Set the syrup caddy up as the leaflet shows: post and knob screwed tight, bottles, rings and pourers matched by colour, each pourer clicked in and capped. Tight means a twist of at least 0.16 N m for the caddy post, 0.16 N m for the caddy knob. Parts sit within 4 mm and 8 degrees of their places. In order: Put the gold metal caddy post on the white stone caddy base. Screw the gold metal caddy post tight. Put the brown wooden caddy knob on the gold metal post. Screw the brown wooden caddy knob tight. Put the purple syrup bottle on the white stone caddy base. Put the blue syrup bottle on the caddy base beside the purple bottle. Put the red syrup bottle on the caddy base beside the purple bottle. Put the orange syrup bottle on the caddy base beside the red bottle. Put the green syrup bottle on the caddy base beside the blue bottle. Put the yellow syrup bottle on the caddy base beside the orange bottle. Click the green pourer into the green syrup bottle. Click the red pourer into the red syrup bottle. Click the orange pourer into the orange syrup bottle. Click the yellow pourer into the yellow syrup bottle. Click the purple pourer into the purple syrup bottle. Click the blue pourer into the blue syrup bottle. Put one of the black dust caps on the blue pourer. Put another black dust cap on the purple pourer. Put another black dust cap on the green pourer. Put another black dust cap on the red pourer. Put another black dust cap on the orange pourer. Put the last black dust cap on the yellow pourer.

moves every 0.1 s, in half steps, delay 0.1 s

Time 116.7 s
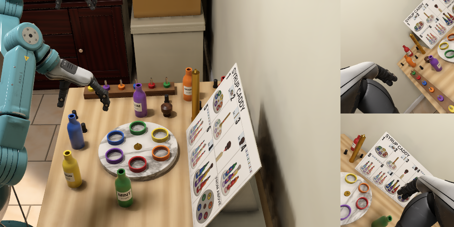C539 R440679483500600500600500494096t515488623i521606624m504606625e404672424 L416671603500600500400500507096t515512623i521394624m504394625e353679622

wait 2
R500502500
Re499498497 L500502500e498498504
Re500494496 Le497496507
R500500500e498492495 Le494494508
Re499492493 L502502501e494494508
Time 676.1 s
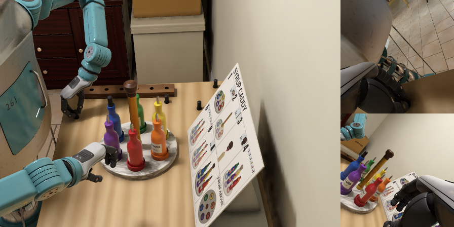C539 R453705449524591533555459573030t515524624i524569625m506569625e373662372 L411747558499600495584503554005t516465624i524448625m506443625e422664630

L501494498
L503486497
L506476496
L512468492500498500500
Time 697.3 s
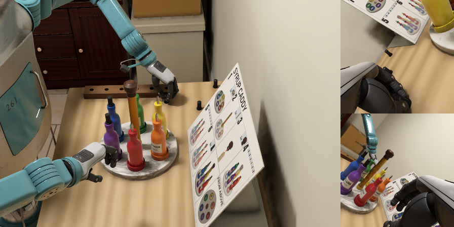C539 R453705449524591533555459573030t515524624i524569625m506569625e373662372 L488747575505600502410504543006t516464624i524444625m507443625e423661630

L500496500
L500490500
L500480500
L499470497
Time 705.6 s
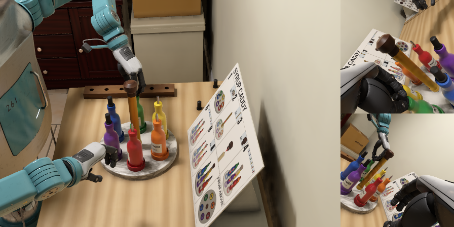C539 R453705449524591533555459573030t515524624i524569625m506569625e373662372 L466709536508600498433507574004t515464624i524444625m506444625e431653626

hold
hold
L500504500
L500506500
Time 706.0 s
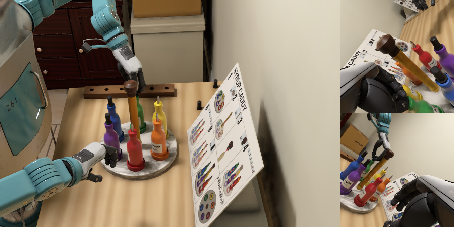C539 R453705449524591533555459573030t515524624i524569625m506569625e373662372 L466709536508600498433507574005t515464624i524444625m506444625e431653626

L501508498
L499508497
L498506499
L499508502
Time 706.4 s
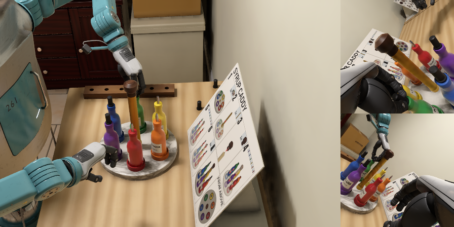C539 R453705449524591533555459573030t515524624i524569625m506569625e373662372 L466710535508600498433507574005t515464624i524444625m506444625e431654625

Lt501490497i499506498m500504498
L499506502t501489496
Lt501488496i498507498
L499506502
Lm500505498
L499504502
L499502502
L499500502t500494498i499504498m500502499
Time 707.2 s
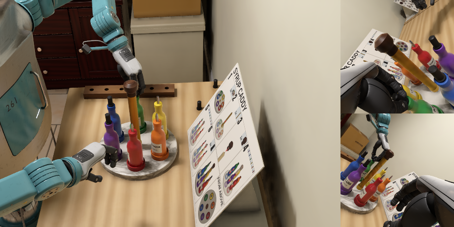C539 R453705449524591533555459573030t515524624i524569625m506569625e373662372 L466710535508600498434507574004t515463624i524444626m507444625e431654626

Lt499500500i500501500m500501500
Lt500501500i500499500m500499500
Lt500501500i500498500m500498500
Lt500502500i500498500m500497500
Lt500503500i500497500m500497500
Lt500509500i500490500m500490500
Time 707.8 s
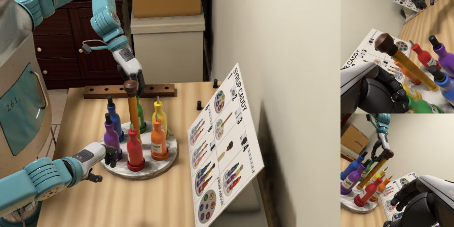C539 R453705449524591533555459573030t515524624i524569625m506569625e373662372 L465710536508600498433507574009t515466624i524442626m507442625e431654626

Lt500514500i499485499m500486500
Lm500487500
Li500492500
hold
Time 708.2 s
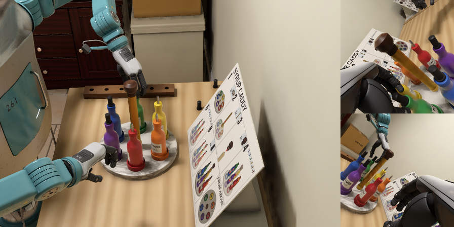C539 R453705449524591533555459573030t515524624i524569625m506569625e373662372 L465710536508600498433507574034t515478624i523428625m507429625e431654626

hold
hold
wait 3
L500494500
L500484500
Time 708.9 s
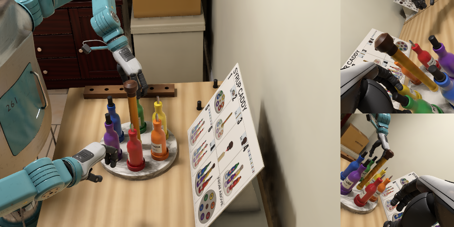C539 R453705449524591533555459573030t515524624i524569625m506569625e373662372 L465710536508600498433507574040t515480624i524425626m507426625e431654626

L500470500
L502458501
L505450504
L511450510
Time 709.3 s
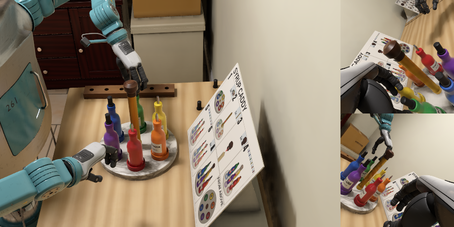C539 R453705449524591533555459573030t515524624i524569625m506569625e373662372 L466703536508600498433507574040t515480624i524425626m507426625e430652626

L535468525
L560490541501498503500e485492509
L577506553503496503500
L580514557
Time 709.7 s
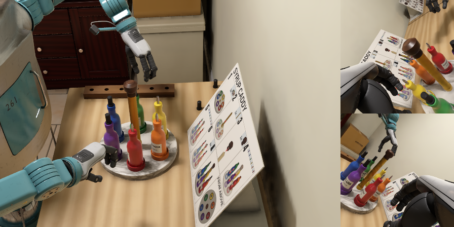C539 R453705449524591533555459573030t515524624i524569625m506569625e373662372 L475698542507600498433506574040t515480624i524425626m507426625e428650628

L579528554502496501500
L578538549502496501500
L574552541502496501500
L570562535500496500500
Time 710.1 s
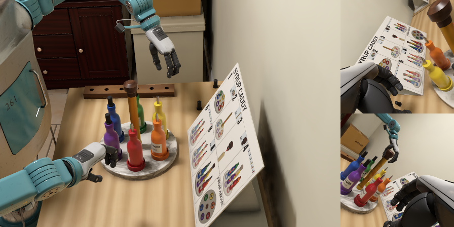C539 R453705449524591533555459573030t515524624i524569625m506569625e373662372 L491704553505600500431504572040t515480624i524425626m507426625e428651627

L567570531501496498500
L566574533501496498500
L563574531501496498500e533516476
L560572528
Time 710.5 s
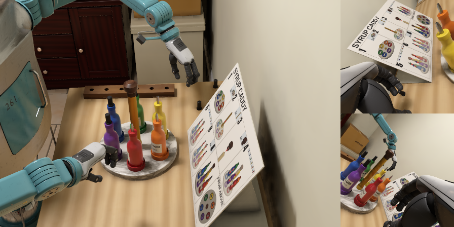C539 R453705449524591533556459573030t515524624i524569625m506569625e373662372 L506719560505600500429503570040t515480624i524425626m507426625e434655623

L548566520501498498500
L531564514
L519556511
L513546506
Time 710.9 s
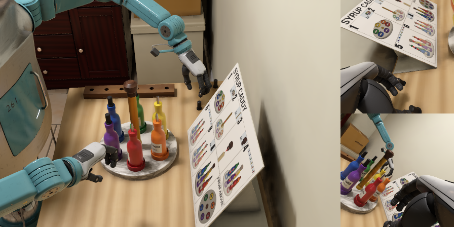C539 R453705449524591533555459573030t515524624i524569625m506569625e373662372 L515733564505600500428503570040t515480624i524425626m507426625e440659618

L507534503
L505522503
hold
L500502500
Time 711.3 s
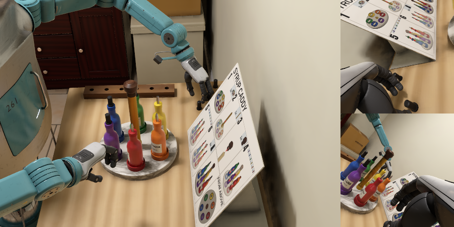C539 R453705449524591533555459573030t515524624i524569625m506569625e373662372 L516740565506600500428504569040t515480624i524425626m507426625e442663615

hold
hold
hold
L502506501i500501500
L504512502t500498500i500503500m500502500
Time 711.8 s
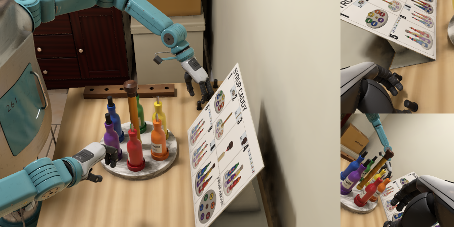C539 R453705449524591533555459573030t515524624i524569625m506569625e373662372 L516740564506600500428504569040t515480624i524425626m507426625e442663615

L504520502t500496500i500502500
L504524502t500498500i500502500
L504524502500498500500t500498500i500502500
L504520500t500495499i500504499m500503499
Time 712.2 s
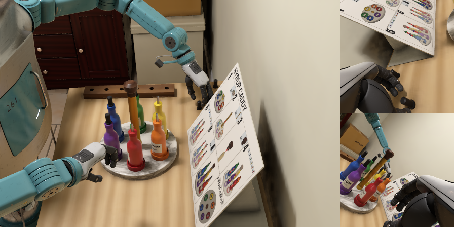C539 R453705449524591533555459573030t515524624i524569625m506569625e373662372 L517744565505600500428504569035t515478624i524428625m507428625e443665614

L503518499t500499500i500501500m500501500
L503514499t500496500i500502500m500502500
Lt500501500i500499500m500499500
Lt500501500m500500501
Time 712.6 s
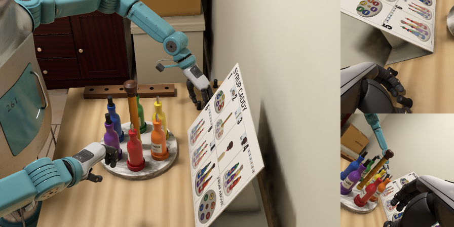C539 R453705449524591533555459573030t515524624i524569625m506569625e373662372 L518748565506600500428504569030t515475624i524430625m507430625e443667613

hold
Lm500501500
hold
L497500501t500497501i500504501m500504500
L496502500i500504500m500504500
L496502500t500496500i500505500m500505500
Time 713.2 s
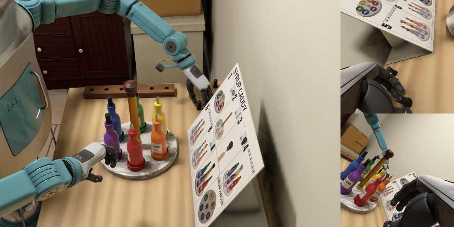C539 R453705449524591533555459573030t515524624i524569625m506569625e373662372 L517748565506600500428504569029t515475624i524431626m507431625e443668613

Lt500495500i500506500m500505500
Lt500495500m500505500
Lt500496500i500505500m500505500
Lt500495500i500506500m500505500
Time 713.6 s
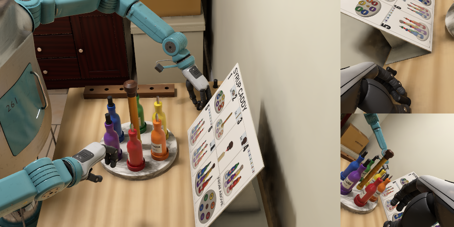C539 R453705449524591533555459573030t515524624i524569625m506569625e373662372 L517748565506600500428504569017t515470625i524437626m507437625e443667613

Lt500495500i500506500m500505500
Lt500495500i500506500m500505500
Lt500495500i500506500m500505500
Lt500498499i500502499m500501499
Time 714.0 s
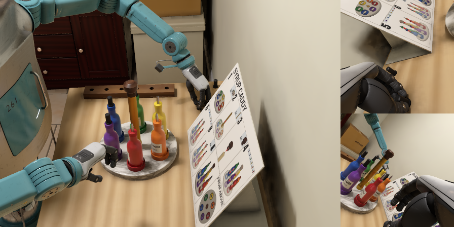C539 R453705449524591533555459573030t515524624i524569625m506569625e373662372 L517748565506600500428504569008t515466625i524443626m507443626e443667613

Lt500493497i499503498m500502498
Lt501489496i498504498m499504497
Lt501487496i498505498m499505498
hold
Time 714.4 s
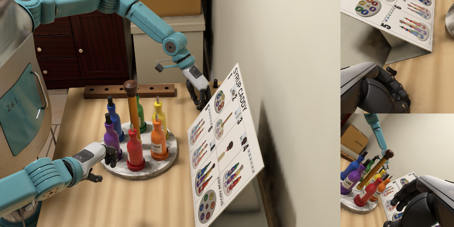C539 R453705449524591533555459573030t515524624i524569625m506569625e373662372 L517748565506600500428504569005t515464624i524444626m506443625e443667613

Lt501489497i499506498
Lt501490497
hold
hold
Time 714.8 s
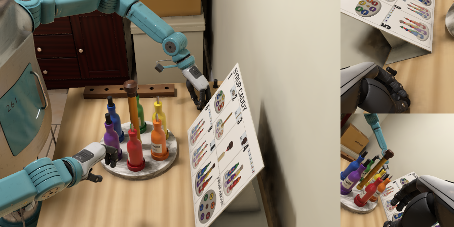C539 R453705449524591533555459573030t515524624i524569625m506569625e373662372 L517748565506600500428504569005t515463624i524444626m506443625e443667613

L500494500
L500490500
L500480500e498484504
L498472499
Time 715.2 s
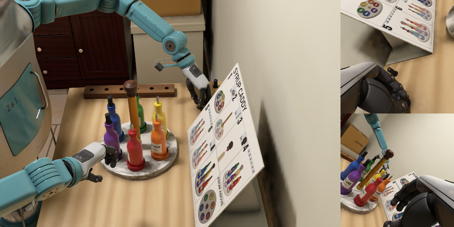C539 R453705449524591533555459573030t515524624i524569625m506569625e373662372 L517746565506600500427504569005t515463624i524444626m506443625e443667613

L497460497
L494452493499500502500
L491440482
L484432473
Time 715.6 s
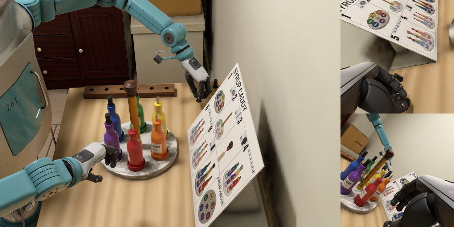C539 R453705449524591533555459573030t515524624i524569625m506569625e373662372 L516737564505600500427504569005t515463624i524444626m506443625e442663615

L479426464
L475422458e494464508
L475420458
L475422458
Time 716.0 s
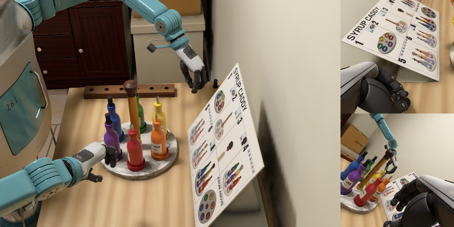C539 R453705449524591533555459573030t515524624i524569625m506569625e373662372 L512721556505600500428504569005t515463624i524444626m506443625e440656618

L474426451500498500500
L474430442500494500500
L471440434500492500500
L470448427499490502500e523472473
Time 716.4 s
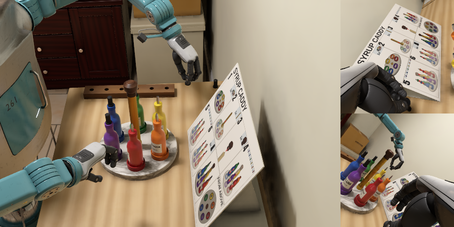C539 R453705449524591533556459573030t515524624i524569625m506569625e373662372 L506706545506600500425504567005t515463624i524444626m506443625e440650617

L467456423499488502500
L466460420500486500500
L467466419500484500500
L468468417500482500500e538470441
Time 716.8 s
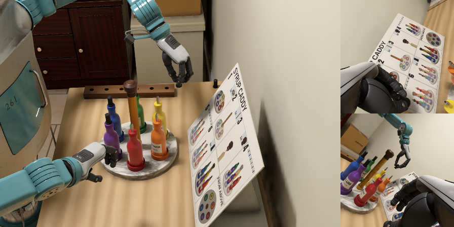C539 R453705449524591533556459573030t515524624i524569625m506569625e373662372 L499697528505600501420504559005t515463624i524444626m506443625e446645611

L468476417500480500500
L467484414500480500500
L467492414500478500500i498507498
L466498416500476500500e533480410
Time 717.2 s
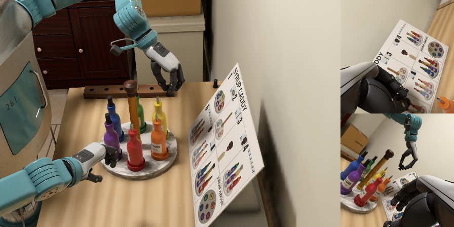C539 R453705449524591533556459573030t515524624i524569625m506569625e373662372 L492692511505600502412504547004t515463624i524444626m506443625e454640596

L460504424500476500500
L451508433500478500500
L440510454498482499500
L435512474498488499500
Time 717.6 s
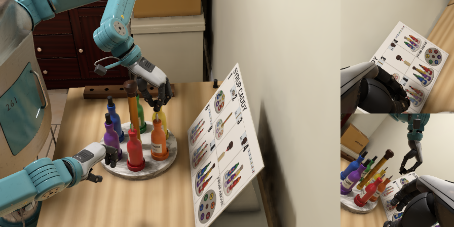C539 R453705449524591533556459573030t515524624i524569625m506569625e373662372 L482693495505600503405504532004t515463624i524444626m506443625e460637577

L439516489500492500500
L447518495e502498477
L461522499
L473522501
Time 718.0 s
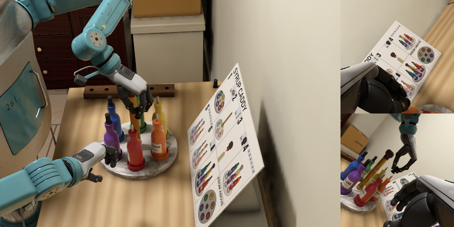C539 R453705449524591533555459573030t515524624i524569625m506569625e373662372 L470696493505600502404505527004t515463624i524444626m506443625e461637570

L484518501499498502500
L491512500
L496506500
hold
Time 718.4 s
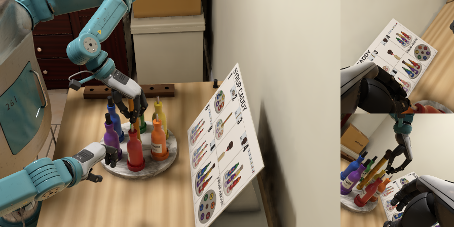C539 R453705449524591533556459573030t515524624i524569625m506569625e373662372 L467700493505600502403504526004t515463624i524444626m506443625e461639569

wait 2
L498500499
L498502499501500498500
L496504500499500497500
L496506500497500497500
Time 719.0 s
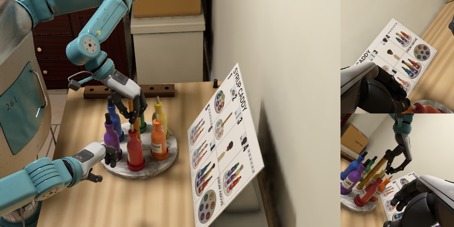C539 R453705449524591533555459573030t515524624i524569625m506569625e373662372 L467700493505600502403504526004t515463624i524444626m506443625e461639568

L497506501498500495500
L497506501
L498506499499500497500
L500506500
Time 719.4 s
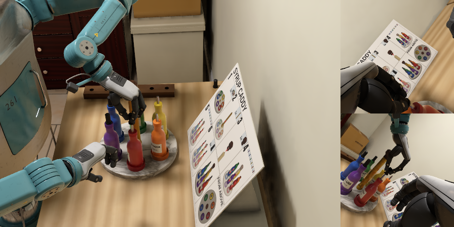C539 R453705449524591533555459573030t515524624i524569625m506569625e373662372 L466701493508600501404507526004t515463624i524444626m506443625e462640568

L502506501
L502508501
L500510500
L499510502
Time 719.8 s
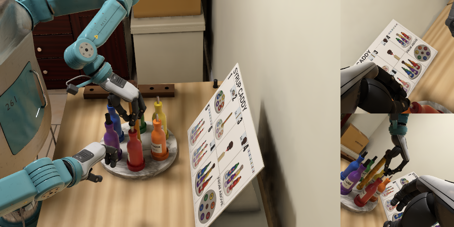C539 R453705449524591533555459573030t515524624i524569625m506569625e373662372 L466703493509600501404508526004t515463624i524444626m506443625e462641568

L499510502
L500510500
L498512499t500491497i499507497
L498514499
